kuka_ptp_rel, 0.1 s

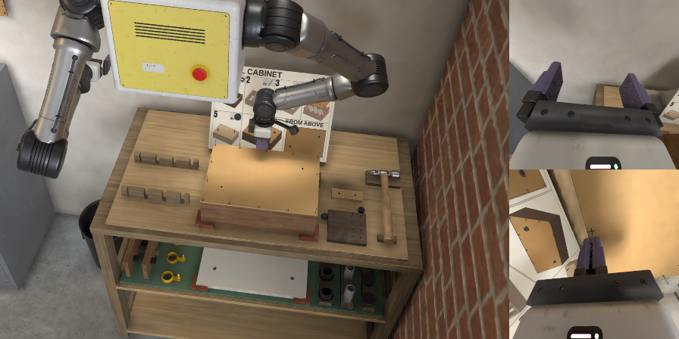R joints 36 49 -105 118 26 -66 0, 206 -209 156, 0 0 -100, -100 0 0, 2. L joints -54 7 18 140 36 -12 158, 249 342 392, 97 5 -22, 3 -100 -8, 94. Torso joints 611. Base. Camera -1106 -267 1416, 69 4 -73, 11 -99 5

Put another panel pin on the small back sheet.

R: PTP_REL {A1 -0.02, A2 -0.10, A3 0.02, A4 -0.16, A5 0.02, A6 0.06, A7 -0.02}
R: GRIP(0.0)
